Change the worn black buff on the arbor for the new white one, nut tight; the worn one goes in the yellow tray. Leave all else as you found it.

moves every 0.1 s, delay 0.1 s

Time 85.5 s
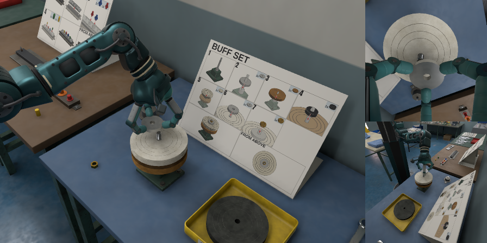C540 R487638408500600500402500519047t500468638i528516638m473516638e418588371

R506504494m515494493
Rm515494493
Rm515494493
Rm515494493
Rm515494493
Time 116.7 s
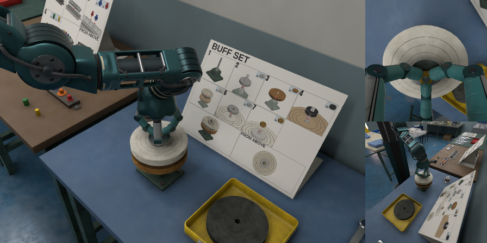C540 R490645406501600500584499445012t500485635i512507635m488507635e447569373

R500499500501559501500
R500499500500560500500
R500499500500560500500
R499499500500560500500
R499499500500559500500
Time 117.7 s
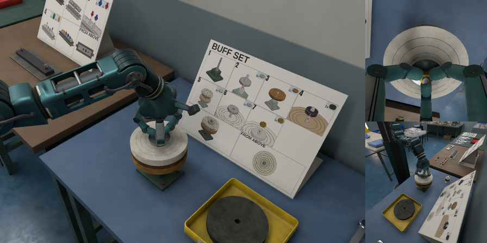C540 R490645406500600500421500439012t500486635i512507635m488507635e418590364

hold
Rt500511493i485491489m515491488
Rt500502499i497498499m503498499
R500498500500498500500t500499500i500500501m500500501
R500499500500496500500t500499499i500500499m499500499
R500500500499491500500t500498499i500500499m499500499
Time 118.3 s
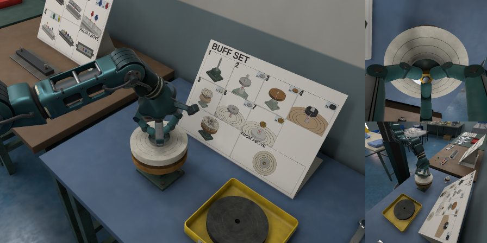C540 R490645406501600501421501439015t500484636i514508636m486508636e418590363

R500500500499484501500t500498499i501500498m499501498
R500500500499468501500t500494500i504503499m495503500
R500500500500453501500t500495501i505503500
R500500499500444500500i506503500
R501500500500441500500i503502501m498501501
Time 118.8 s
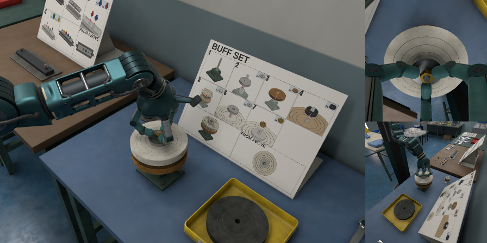C540 R490645406500600499446500416023t500480635i517510635m483510635e422588363

R501500500500440500500i501500501
R501500500500440501500
R500500500500441501500
R500499500500441500500
R500499500500440499500
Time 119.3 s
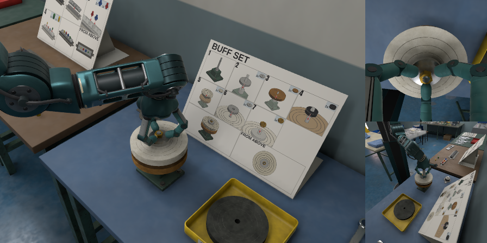C540 R490645406501600500555499416029t500477636i520512637m481511636e438578367

R500499500500440499500
R499499500499441498500
R498499500499441497500
R498499500499440496500
R499499500498440497500
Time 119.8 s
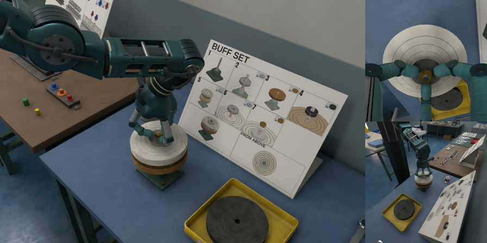C540 R490645405504600502600496507029t500477636i520512637m481511636e450562378

R500500501497441499500
R501500501496440501500
R501500501496440501500
R500501501497440501500
R500501501498441500500
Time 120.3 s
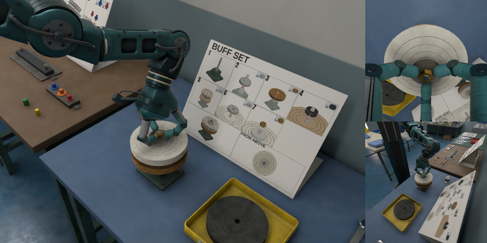C540 R490644406502600502542497591029t500477636i520512637m481511636e445563386

R500501500498441500500
R499501500499440499500
R499501499500440499500
R499501500500440499500
R500500500500443499500
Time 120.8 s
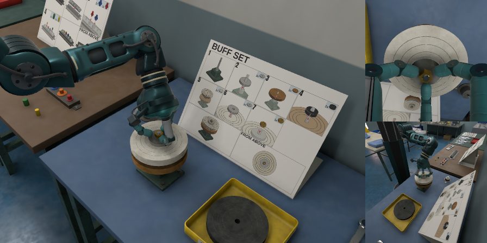C540 R490645406500600500451500587029t500477636i520512637m481511636e428580379

R500500499500462499500
R500500499500484499500
hold
hold
Rt500502500i498499499m502499500
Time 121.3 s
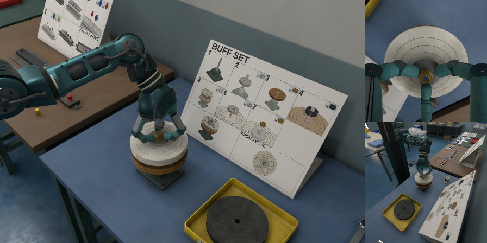C540 R490645406501600500408501538029t500477636i520512637m481511636e421586373

Rt500505500i495497499m504498500
R500500500500502500500i495497500
R500500500500504501500t500504500m504498500
R500500500500509500500t500503500i496498500m504498500
R500500500500516500500t500503500i496497500m504498500
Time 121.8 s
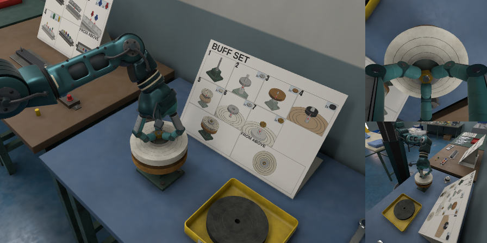C540 R490645406500600500409500541020t500482636i516509637m484509636e421586373

R500500501500533500500t500504500i499500500m501500500
R500500501500549500500t500506496i491495493m509495493
R500501501500557500500t500513490i482489484m518489484
R500501501501559500500t500518484i475486475m525486475
R500500501501560500500t500517486i476486477m524486477
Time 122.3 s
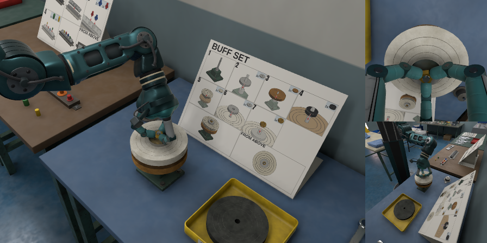C540 R490645406501600500452500588014t500485636i513508636m487508636e430579380

R500498501501560500500i477487479m523487479
R500498501502560499500t500516488
R500498500504560499500
R500498500504559499500
R500498500504559500500
